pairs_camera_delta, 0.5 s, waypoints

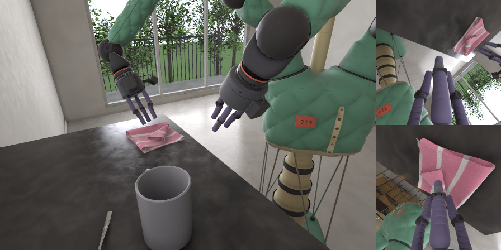R -130 -22 710, 47 88 10, -85 42 31, 33. L 78 -8 529, -28 56 78, -96 -18 -22, 30. Camera 333, -3 -91 -41

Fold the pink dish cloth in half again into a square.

R: position x=-8 y=+7 z=-13 rotation rx=+7.6 ry=+18.9 rz=-1.2 grip=-1 | L: position x=+0 y=+0 z=+0 rotation rx=+0.0 ry=-0.1 rz=-0.1
